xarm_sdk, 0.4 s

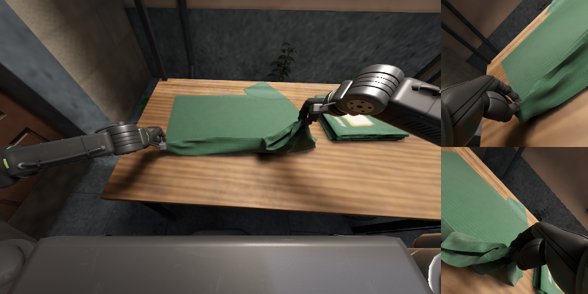R 455 -271 1007, -5 0 -100, 100 1 -5, 0, tips 13 44 100, 19 49 106, 4 47 106, -10 41 102, -24 43 92. L 452 227 892, 5 0 -100, -100 -1 -5, 0, tips 14 -44 100, 20 -50 106, 3 -44 104, -10 -40 102, -23 -42 92. Base. Head 0 56. Camera 124 0 1361, 56 0 -83, 0 -100 0
right.set_servo_cartesian([455.2, -271.4, 1007.0, -177.1, 0.0, 90.7])
right.set_gripper_position(0)
right.move_thumb(13.5, 43.6, 99.7)
right.move_index(18.6, 49.4, 106.0)
right.move_middle(4.0, 46.9, 105.7)
right.move_ring(-10.4, 41.3, 102.1)
right.move_little(-23.5, 43.1, 92.1)
left.set_servo_cartesian([452.3, 227.2, 891.9, -177.1, -0.1, -89.3])
left.set_gripper_position(0)
left.move_thumb(14.0, -44.4, 99.9)
left.move_index(19.8, -50.5, 106.5)
left.move_middle(2.5, -44.1, 104.5)
left.move_ring(-10.3, -39.9, 102.5)
left.move_little(-23.0, -41.7, 91.8)
base.move(0.0, 0.0, 0.0)
head.move(-0.1, 56.0)

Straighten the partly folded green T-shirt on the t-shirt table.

right.set_servo_cartesian([472.2, -270.6, 1005.1, -177.0, 0.0, 81.9])
right.set_gripper_position(1)
right.move_thumb(17.3, 65.4, 84.9)
right.move_index(16.3, 26.5, 95.0)
right.move_middle(4.3, 36.0, 99.8)
right.move_ring(-10.3, 42.0, 102.1)
right.move_little(-23.4, 43.5, 92.1)
left.set_servo_cartesian([458.3, 227.0, 890.8, -177.6, -0.1, -89.3])
left.move_thumb(17.8, -66.5, 85.0)
left.move_index(16.1, -26.8, 95.4)
left.move_middle(3.9, -35.4, 99.7)
left.move_little(-22.9, -41.7, 91.8)
base.move(-0.1, 0.0, 0.0)
